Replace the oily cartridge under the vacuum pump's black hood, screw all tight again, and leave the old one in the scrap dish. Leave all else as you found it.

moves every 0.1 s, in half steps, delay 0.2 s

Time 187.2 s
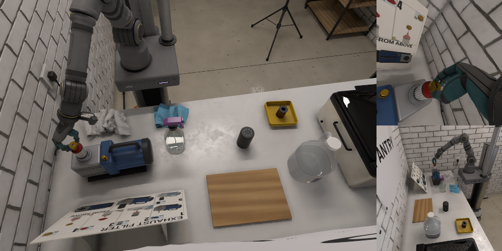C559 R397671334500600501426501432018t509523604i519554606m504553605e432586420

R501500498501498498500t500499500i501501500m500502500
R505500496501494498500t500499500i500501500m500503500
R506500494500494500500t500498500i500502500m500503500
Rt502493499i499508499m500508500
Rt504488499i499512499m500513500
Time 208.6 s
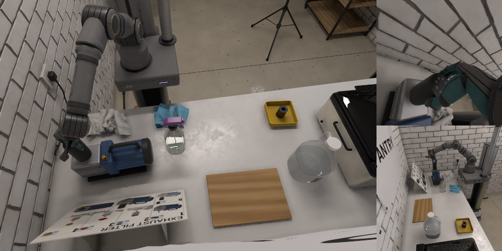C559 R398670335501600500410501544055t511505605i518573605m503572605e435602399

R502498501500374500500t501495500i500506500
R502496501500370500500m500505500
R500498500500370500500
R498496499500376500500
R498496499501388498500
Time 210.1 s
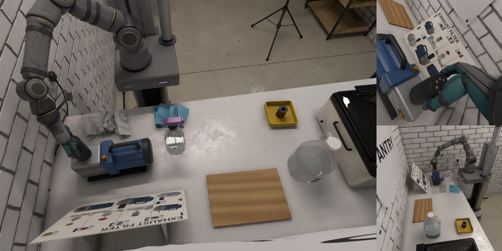C559 R400670332497600500554502416068t513499605i518580605m503580606e395600429

R499500502501424498500t500505500i500494500m500496500
R499500502501466498500m500496500
Rt500504500i500494500m500495500
Rt500504500i500494500m500495500
Rt500504500i500494500m500495500
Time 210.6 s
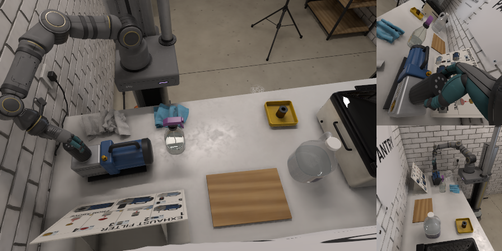C559 R400670332498600499594501465059t513503605i518574605m503576606e387617417

Rt500499500i499500500m500495500
Rt500499500i500501500m500495500
R500500500t500502500i500498500m500499499
Rt500511500i500492500m500497499
R499500502500514500500t501520498i500487499m500494498
R499500502500556500500t501524498i499485499m501492499
R499500502500596500500
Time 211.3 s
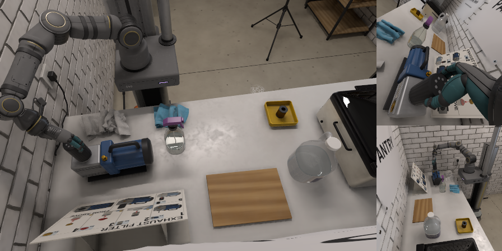C559 R401670332499600499594501465054t513505605i518571605m503571605e387618416

R499500502500622500500t502523497i499484498m500491499
R499500502500626500500
R500500500500620500500t503522497m500490498
R500500500500610500500
R500498500500598500500
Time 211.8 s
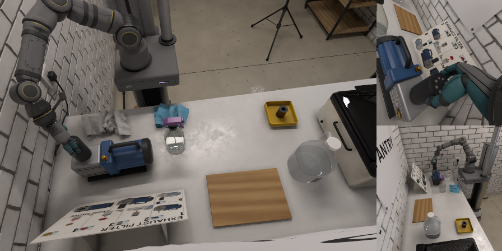C559 R399671332498600501550501413051t512507605i518571605m503570605e393602429

R502498501500590500500
R502498501500586500500
R502498501500586500500
R503498499499590502500
R503498499501596503500e565504468
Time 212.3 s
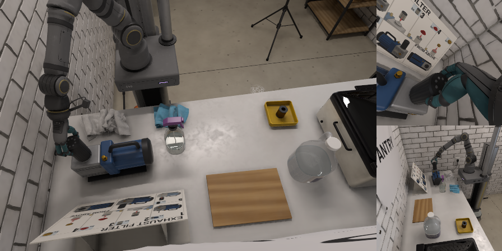C559 R398671333500600502475502403051t512507605i518571605m503570605e418587426

R503500499501608503500
R502500501501620503500
R503500499501628503500
R503500499501630503500
R503500499501632503500
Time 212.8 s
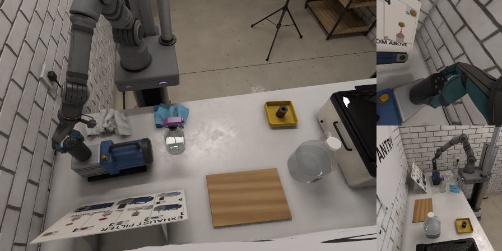C559 R397671334502600502414502450051t512507605i518571605m503570605e433588418

R500500500501624503500t502517498i499488499m500493499
R501500498502584501500t501506500i500496500m500498500
R501500498502540501500t501500500i500501500m500501500
Rt500499500i500502500m500502500
R503500499500494500500t501499500i500502500m500502500
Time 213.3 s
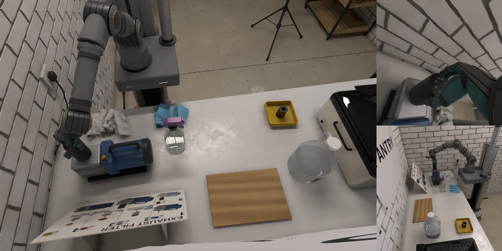C559 R398671336501600500409501540051t512506605i518571605m503570605e436601400

R501500498500454500500t501498500i500502500m500502500
R503498499500410500500t501495500i500506500m500507500
R502498501500380500500t500494500i500507500m501509500
R502498501500372500500t500496500i500505500m501506500
R500498500500370500500
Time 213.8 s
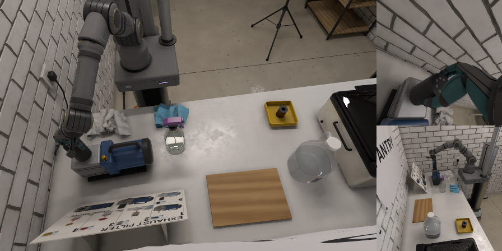C559 R398671335501600501402501521058t513503605i518575605m503574605e437597404

R498496499500372500500
R498496499501382498500
R498496499499396497500
R497496498498406499500
R497498498498410499500e410506531
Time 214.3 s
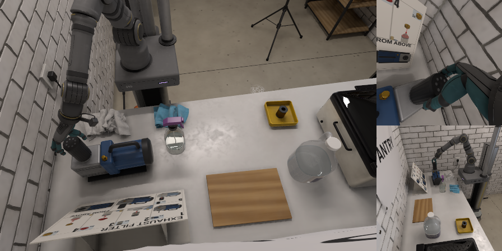C559 R398671334500600503430502429068t513499605i518580605m504580605e432586421

R498500499498412499500
R498500499499404497500
R500498500499390497500
R498496499498378496500
R498496499499372495500
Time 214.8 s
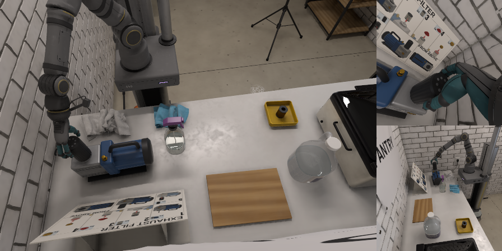C559 R399671333497600503495502400068t513499605i518580605m504580605e412588427

R497498498499370495500
R498500499500370496500
R499500502500394496500t500505500i500495500m500495500
R499502502501438498500
Ri500495500m500495500
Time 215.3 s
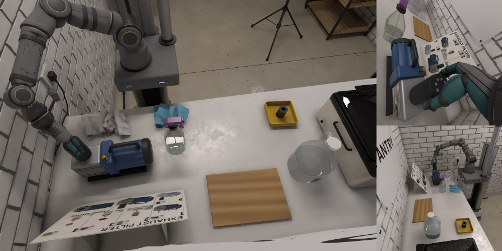C559 R400670332497600499581501441068t513499605i518580605m504580605e389610422

Rt500504500i500495500m500495500
Rt500504500i500495500m500495500
Rt500504500i500495500m500495500
Rt500499500i500499500m500495500
Rt500507500i500495500m500498500
